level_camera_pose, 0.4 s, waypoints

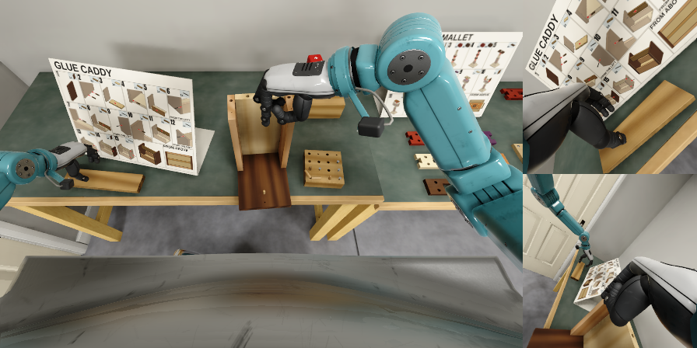R 12 320 280, -34 94 3, -88 -33 34, 0, tips 21 44 80, 18 48 124, 6 44 75. L -511 591 331, -15 99 2, -10 0 -100, 47, tips 15 -16 125, 21 -78 126, 4 -78 126. Base. Head 0 62. Camera 1473, 0 88 47, 100 0 0
R503580320466594503412467534000t500500500i500500500m500500500 L372648333485599502490500400047t500500500i500500500m500500500 B500500500 E500500

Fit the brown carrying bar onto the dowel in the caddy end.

L372659332489599501490500400083t500517500i500484500m500484500
